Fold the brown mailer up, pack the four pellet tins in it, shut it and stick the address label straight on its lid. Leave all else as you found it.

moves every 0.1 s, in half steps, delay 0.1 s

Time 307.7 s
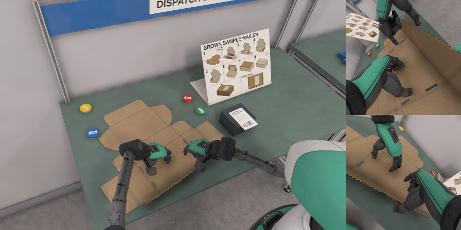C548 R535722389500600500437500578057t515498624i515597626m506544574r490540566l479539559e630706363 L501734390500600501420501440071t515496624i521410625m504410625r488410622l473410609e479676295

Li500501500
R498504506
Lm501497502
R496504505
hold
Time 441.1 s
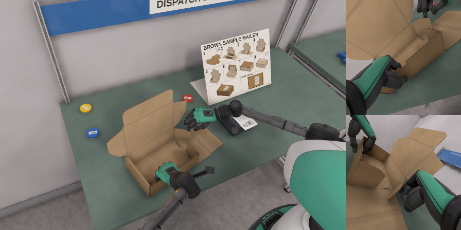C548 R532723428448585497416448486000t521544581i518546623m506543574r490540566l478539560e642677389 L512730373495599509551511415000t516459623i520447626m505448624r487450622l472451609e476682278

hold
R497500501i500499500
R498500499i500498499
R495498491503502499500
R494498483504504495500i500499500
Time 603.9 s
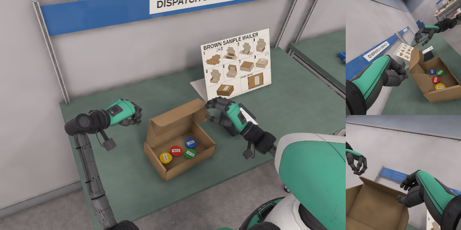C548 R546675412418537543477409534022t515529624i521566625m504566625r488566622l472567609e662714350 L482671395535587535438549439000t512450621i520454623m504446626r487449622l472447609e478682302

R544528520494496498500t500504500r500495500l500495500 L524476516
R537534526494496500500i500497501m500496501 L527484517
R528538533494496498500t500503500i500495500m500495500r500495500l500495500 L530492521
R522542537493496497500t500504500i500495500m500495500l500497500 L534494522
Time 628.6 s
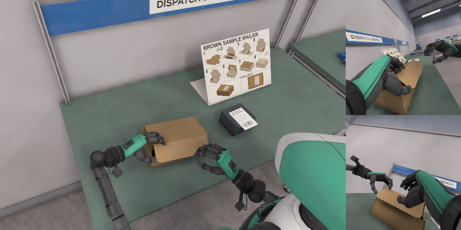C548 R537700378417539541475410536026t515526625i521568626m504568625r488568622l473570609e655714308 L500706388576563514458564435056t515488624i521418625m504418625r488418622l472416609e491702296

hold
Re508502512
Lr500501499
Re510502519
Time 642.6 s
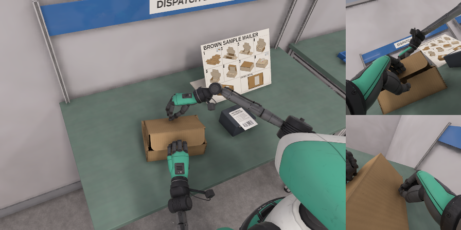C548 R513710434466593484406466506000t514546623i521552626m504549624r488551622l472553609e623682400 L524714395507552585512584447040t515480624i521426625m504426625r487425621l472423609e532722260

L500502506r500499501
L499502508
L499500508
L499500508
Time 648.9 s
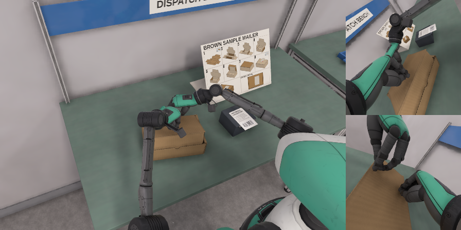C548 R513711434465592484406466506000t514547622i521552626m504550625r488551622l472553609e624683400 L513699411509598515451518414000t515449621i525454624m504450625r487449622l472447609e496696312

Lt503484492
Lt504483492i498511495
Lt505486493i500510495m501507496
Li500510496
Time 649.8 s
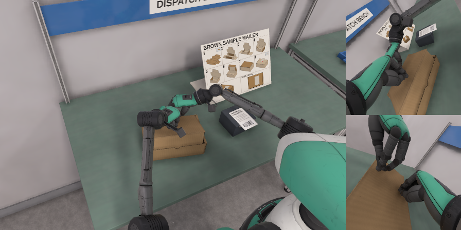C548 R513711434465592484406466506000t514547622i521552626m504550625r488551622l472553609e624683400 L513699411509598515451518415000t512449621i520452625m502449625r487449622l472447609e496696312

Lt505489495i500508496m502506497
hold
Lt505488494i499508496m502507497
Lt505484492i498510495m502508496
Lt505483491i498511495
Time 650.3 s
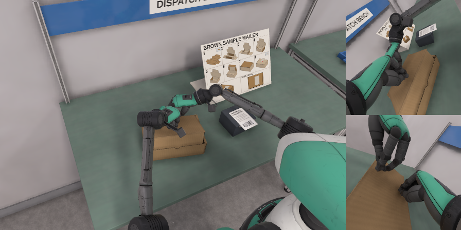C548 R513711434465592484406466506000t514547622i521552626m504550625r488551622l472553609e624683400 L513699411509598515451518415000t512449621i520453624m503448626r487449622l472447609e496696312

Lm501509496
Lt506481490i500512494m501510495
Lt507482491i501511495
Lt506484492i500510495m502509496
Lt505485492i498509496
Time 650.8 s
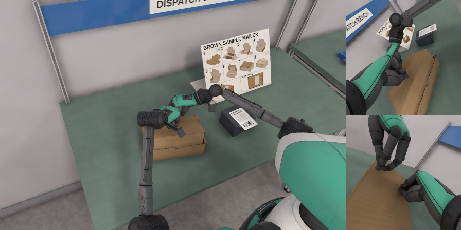C548 R513711434465592484406466506000t514547622i521552626m504550625r488551622l472553609e624683400 L513699411509598515451518415000t513448621i522454624m503448626r487449622l472447609e496696312

hold
Lt506483491i499510495
Lt504485493i498509496
hold
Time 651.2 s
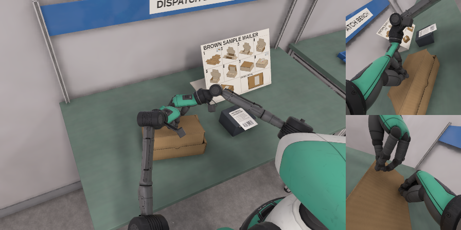C548 R513711434465592484406466506000t514547622i521552626m504550625r488551622l472553609e624683400 L513699411509598515451518415000t512449621i520454624m504447626r487449622l472447609e496696312

Lt507483491i500510495
Lt504488494i498507497m501508496
Lt504489495i497506497
Lt505486493i499508496m501509496
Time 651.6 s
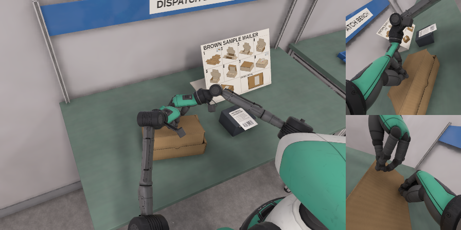C548 R513711434465592484406466506000t514547622i521552626m504550625r488551622l472553609e624683400 L513699411509598515451518415000t512448621i520454624m503447626r487449622l472447609e496696312

Lt505487494i499508496
Lt505486493i499508496
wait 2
L500502500
L500508500
L501510498
L499512497
L499510497
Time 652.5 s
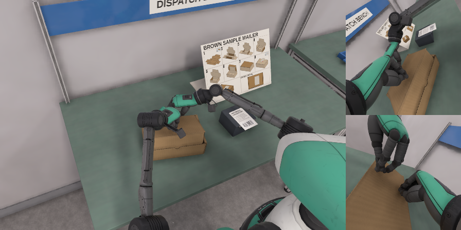C548 R513711434465592484406466506000t514547622i521552626m504550625r488551622l472553609e624683400 L513700411509598515451518415000t512449621i520454624m503447626r487449622l472447609e496697311

L499512497
L500512496
L500514496
L499512497
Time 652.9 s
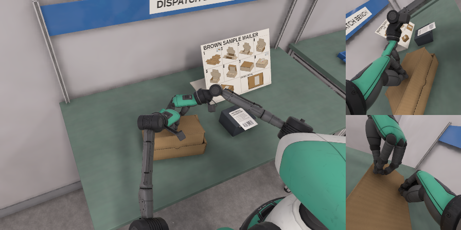C548 R513712434466592484406466506000t514547622i521552626m504550625r488551622l472553609e624683400 L513703411509598515451518415000t512449621i520454624m503447626r487449622l472447609e496698310

L499512497
L501512496
L501512496
L501512496
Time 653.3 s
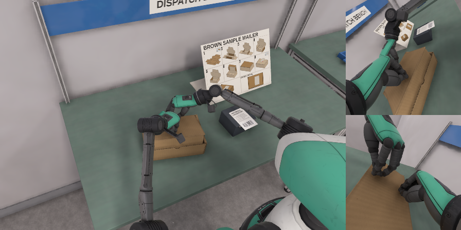C548 R513712433466593484406466506000t514547622i521552626m504549625r488551622l472553609e623683400 L513705410509598515451518414000t512449621i520454624m503447626r487449622l472447609e497699309

L501512496t506485492
L501512496
L501512496i499508496
L501512498t506484492i499509496m501510495
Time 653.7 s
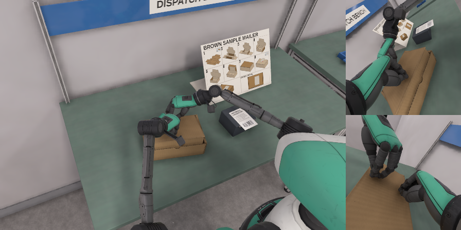C548 R513712433466593484406466506000t514547622i521552626m504549625r488551622l472553609e623683400 L514708409509598515451518414000t512449621i520454624m503447626r487449622l472447609e497700308

L499512497
L499512497t507483491
L501512498t508485493i502508496m502510495
L501512498
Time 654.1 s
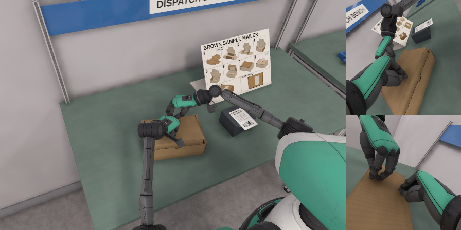C548 R513712433466593484406466506000t514547622i521552626m504549625r488551622l472553609e623683400 L514710409510598515451518414000t509449621i518454624m502446627r487449622l472447609e497701306

L501512498i501508496
L501512496t505484491i498508496m502510495
L501512496t505484491
L501512498t505483491
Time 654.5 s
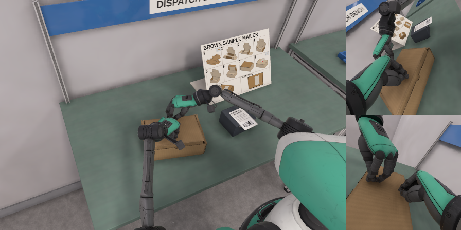C548 R513712434466593484406466506000t514547622i521552626m504549625r488551622l472553609e623683400 L514712408509598515451518415000t513448621i521455623m503447626r487449622l472447609e498702305

L501512498i499509496m502511495
L501512498
L500512500
L500510500t503487493i496505497m501510495
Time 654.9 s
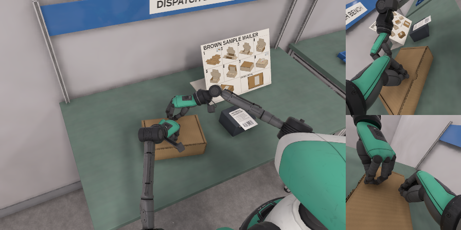C548 R513712434466593484406466506000t514547622i521552626m504549625r488551622l472553609e623683400 L514715408509598515451518415000t515447620i524456623m504447626r487449622l472447609e498703305

L500508500t501498499i496499500m500506497
L500508500t503487493i496505497m500509496
Lt504483491i497509495m501510495
Li498510495
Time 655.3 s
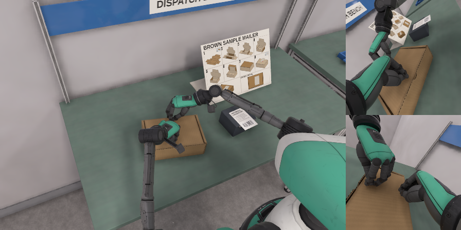C548 R513712433466593484406466506000t514547622i521552626m504549625r488551622l472553609e623683400 L514716408510598515451518415000t513447621i521455623m503447625r487449622l472447609e498703304

hold
hold
R506488502501502503500 L500504500i497508496
R513478501e523492507 L498502499i496507497
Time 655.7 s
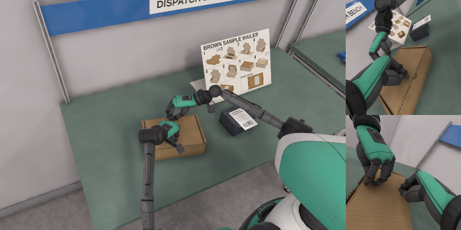C548 R513712433466593484406466506000t514547622i521552626m504549625r488551622l472553609e624683400 L514716408509598515451518415000t515446620i524456623m504447625r487449622l472447609e498703304

R516472502502504505500 L498500499
R516472502502504505500 L500498500
R516470504502504505500 L500496500t504486492m501510496
R518470503502506505500 L500494500t504487493
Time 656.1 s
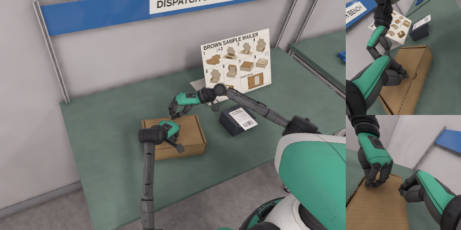C548 R516707434462592487407463508000t514547622i521552626m504549625r488551622l472553609e630681401 L514716408509598515451517415000t514446620i522454624m504447626r487449622l472447609e498703305

R534470496503508510500 L500492500i498508496m501510496
R552468493506512513500 L500490500t504487493i498508496
R562468490507514516500 L501490498
R562466490506516517500 L501490498t505485493i499508496
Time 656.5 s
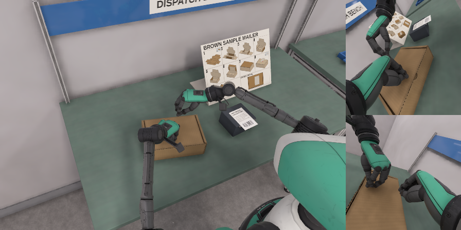C548 R524700434455589493411456513000t514547622i521552626m504549625r488551622l472553609e644682399 L514714408510598515451518415000t513447621i520455623m504447626r487449622l472447609e498703305

R560468490507514516500 L500492500t505484492i499509496m501510495
R556468490505514515500 L500492500i499508496
R535480493503508510500 L500496500t505487493i500507496
Lt507486493i501508496
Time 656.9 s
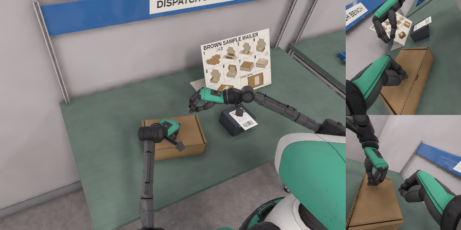C548 R536693432445583502418446520000t514547622i521552626m504549625r488551622l472553609e659679395 L514712408510598515451518415000t510448621i519455623m502445626r487449622l472447609e497703305

Lt507484491i500508496
Lt505484491i498509496m502511495
hold
R502502501500502500500e504492500 Lt507483491
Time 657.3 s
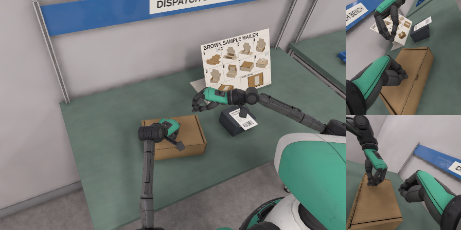C548 R536693432444583502419445520000t514547622i521552626m504549625r488551622l472553609e659679395 L514713408510598515451518414000t512447620i520456623m503446626r487449622l472447609e497703305

R507506503501504503500 Le508502501
R515512506501506507500
R525522508503510510500e533494487 Lt505484492i498508496
R532526511506514513500
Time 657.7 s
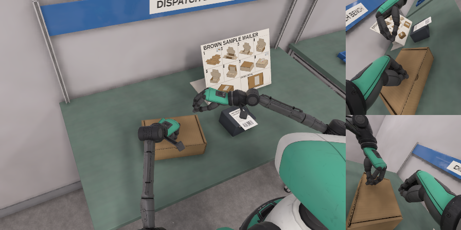C548 R538695433442581504421443522000t514547622i521552626m504549625r488551622l472553609e663678394 L514713408510598515451518415000t513447620i521456623m503446626r487449622l472447609e498703305

R543532511507516516500e549480479
R553534508505518519500 Lt506485492m501511495
R563532504507520520500e557466471
R570530498507522520500
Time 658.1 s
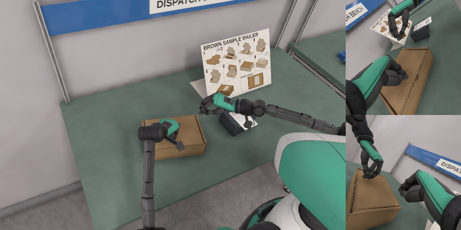C548 R547701435434573515432433529000t514547622i521552626m504549625r488550622l472553609e674673388 L514713408510598515451518415000t511448621i519456623m502446626r487449622l472447609e498703305

R578524494509522521500 Li500507496
R581520485509518521500
R585512480509518521500 Lt507484492i500508496
R586504479509518521500 Lt507483491
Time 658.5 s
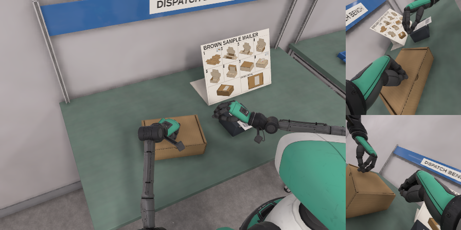C548 R563705434427562530447422533000t514547622i521552626m504549625r488550622l472553609e685663382 L514713408510598515451518415000t511448620i519456622m502446626r487449622l472447609e498703305

R583496475510516519500 Lm503512495
R577492475510514517500 Li501508496
R568488476509512516500 Lt508484492
R558486478506510513500
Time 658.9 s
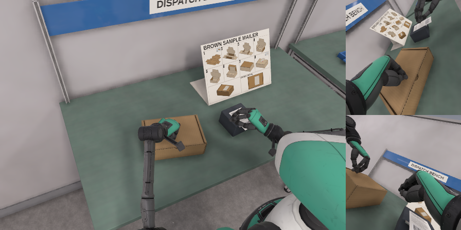C548 R580704429424549543462413532000t514547622i521552626m504549625r488550622l472553609e689650378 L514713408510598515451518415000t509447620i518456622m502444627r487449622l472447609e498703305

R547486480504508510500 Lt508483492
R534488486503506508500
R519492490502504505500
Lt508484492i501507497
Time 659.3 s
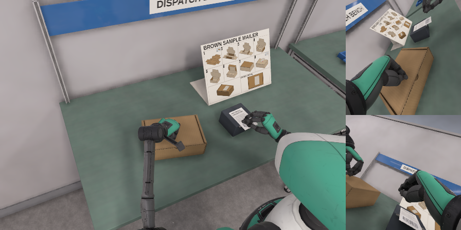C548 R589701425424543549470410531000t514547622i521552626m504549625r488550622l472553609e689644377 L514713408510598515451518415000t509447620i518457622m502444627r487449622l472447609e498703305

Lt508485492i501506497m503513494
R500500500
Lm502513494
Lt507483491i500507497
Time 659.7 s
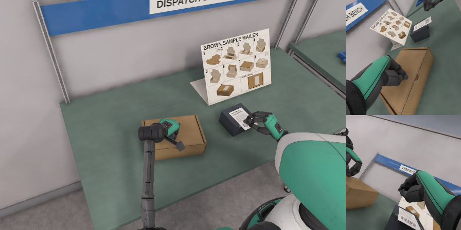C548 R590701425424542549470410531000t514547622i521552626m504549625r488550622l472553609e689644377 L514713408509598515451518415000t511448620i519457622m503444627r487449622l472447609e498703305

hold
Rt503515493i499488495
Rt502504499i500501500m500502500r500498498 Lt508484492i501507497
Rt501482505i502523504m499517504r502489486l504493495 Lt508485493i501506497
Rt499462505i502543501m499540504r503483465l509483479
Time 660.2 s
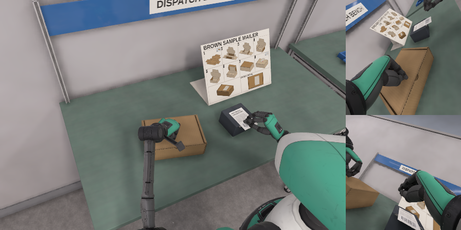C548 R590701425424542549470410531000t515545623i522557627m503553625r488547618l473552609e689644377 L514713408509598515451518415000t510448620i519457623m503444628r487449622l472447609e498703305

Rt499451503i503541500m501546502r502489455l508483461 Lt508486493
Rt501458498i500528497m503540497r500502461l503494460 Lt508484492i501506497
Rt501472495i499517496m504522496r499507479l499503472
Rm502511497r500504492l499504487 Li500506497
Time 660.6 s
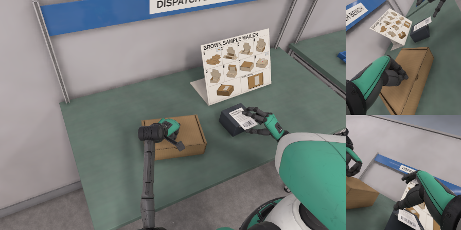C548 R590701425424542549470410531092t515494625i524600626m505603626r490539569l479538565e689644377 L514713408509598515451518415000t512448621i521457622m503445627r487449622l472447609e498703305

Rr500501497 Lt506485492i499505497
Rl500500498 Lt505486493i498505498
Li499506497
Rl500500499 Lt505485492
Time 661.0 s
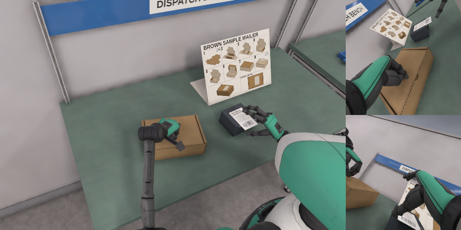C548 R590701425424542549470410531096t515488623i523605624m506607625r490540566l479539560e689644377 L514713408510598515451518415000t511448621i520457623m503445627r487449622l472447609e498703305

Lt506488494i500505497m502511494
Lt507486493i500505497m502512494
Lt507485492i500506497
Lt506483491i499507497m501513494
Lt506483491
Li498506497
Lt505488494i498504498m502510495
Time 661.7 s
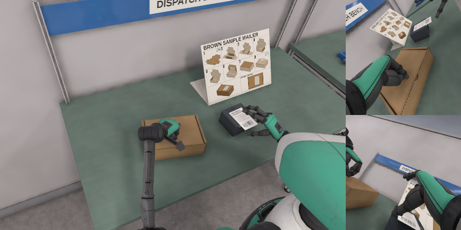C548 R590701425424542549470410531096t515488623i523605624m506607625r490540566l479539560e689644377 L514713408509598515451518415000t512447620i521457623m502446627r487449622l472447609e498703305

Lt505490495
Lt505489495
Lt506486493i500506497m503511495
Lt506485493
Li499506497m502512494
Lt505485492
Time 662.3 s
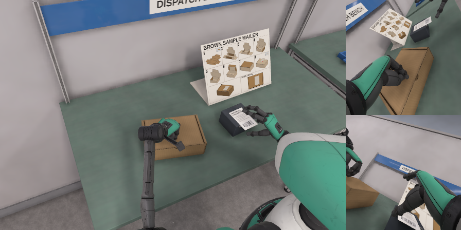C548 R590701425424542549470410531096t515488623i523605624m506607625r490540566l479539560e689644377 L514713408509598515451518415000t513447621i522457623m504445627r487449622l472447609e498703305

hold
Lt506486493
Lt507485492i500507497
Lt507484492
Lt508485492
Lt508485493i501506497
Lt508486493
Lt508485493i501506497
Lt507484492i500506497
hold
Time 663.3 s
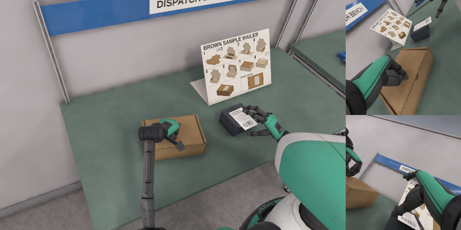C548 R590701425424542549470410531096t515488623i523605624m506607625r490540566l479539560e689644377 L514713408509598515451518415000t512447620i521458622m503444627r487449622l472447609e498703305

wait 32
R511508500503502503500t500505502i500497501m500496500 L493494506
R524518499504502506500t500508502i500492501m500492500 L486490514
R530524499504504506500t500510501i500490501m500489500 L482488519500502500500
R528524500504504506500t500509500i500494500m500493500 L482490519
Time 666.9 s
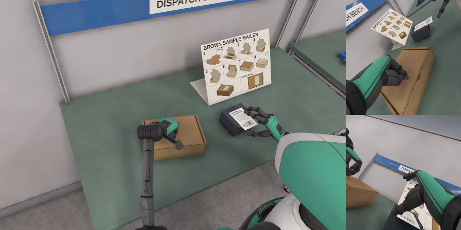C548 R593703425423539551473409530092t515493624i523599626m506601625r490540566l479539560e689646377 L512711410510598515451517415000t512447620i521458622m503444627r487449622l472447609e498701308

R528524500504504506500t500509500i500497500m500494501 L483488517503502499500
R525524502504504506500i500494500m500493500 L483488517
R523526503504504506500t500506500i500489500m500489500 L480490518
R521528506506504507500t500507500i500490500m500488500 L479492520
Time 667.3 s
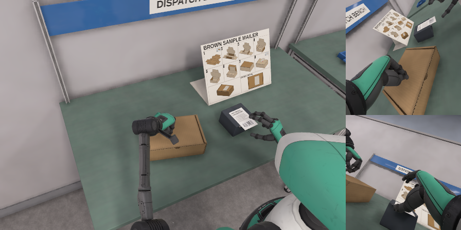C548 R598708425424535554478407528074t515503624i523592626m506592625r490540566l479539560e689650377 L508709414510598515450518415000t512447620i521458622m503444627r487449622l472447609e497698311

R522530509506506507500t500510500i500490500m500494500 L481494520500502500500
R522530509504506506500t500506500i500499500 L481494520e490478515
R520530508504504506500t500501500i500499500m500498500 L479494520503502499500
R519528507506504507500t500503500i500496500m500495500 L477492519
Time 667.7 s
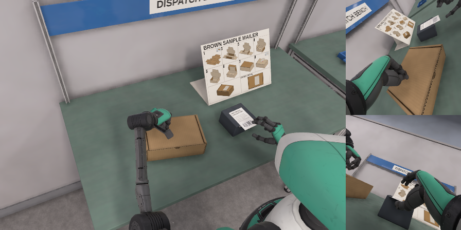C548 R603714427424529558483405525056t515512624i523583626m506584625r490540566l479539560e689657377 L504708418511598515449518416000t512447620i521458622m503444627r487449622l472447609e496693315

R508520512t500504500i500493500 L480494518503502499500
R497514518t500507500i500490500m500495500 L482496519e490476513
R492508520t500504500i500495500m501495500 L482498519
R490508520t500504500i500495500m501495500 L481498516
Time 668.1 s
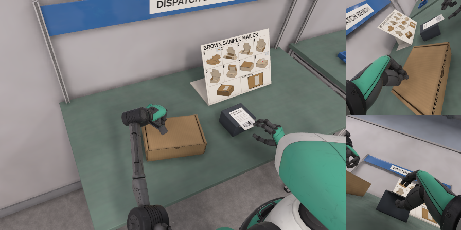C548 R604718430424526560486404523045t515516624i523575626m506578625r490540566l479539560e688663378 L500707422512598516448520417000t512447620i521458622m503444627r487449622l472447609e495689318

R490506520t500504500m500495500 L483498515502502501500
R487504521t500504500m500496500 L486498514
R487502521t500504500 L486500514
R487502521t500505499i500496499m500497499r500500499l500500499 L487500512
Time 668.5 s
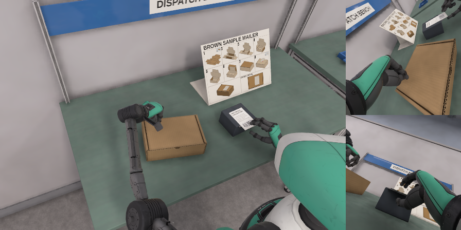C548 R602719435424526560486404523037t515520624i523572626m506572625r490540566l479539560e687666378 L497707425512598517447520417000t512447620i521458622m503444627r487449622l472447609e495686321

R492500514t500502500i500499500m500499500r500501500l501500500 L493500508
Rr500500501
Rm500501500r500500501
Rm500501500
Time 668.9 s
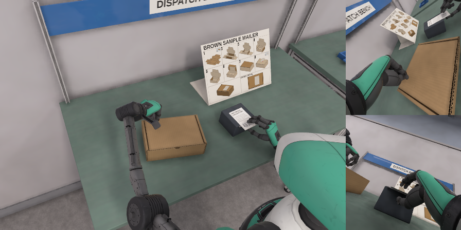C548 R600719437424526560485404523033t515523624i523571626m506571625r490540566l479539560e686667378 L496707427512598517447520417000t512447620i521458622m503444627r487449622l472447609e495684322

hold
hold
R501500498
hold
hold
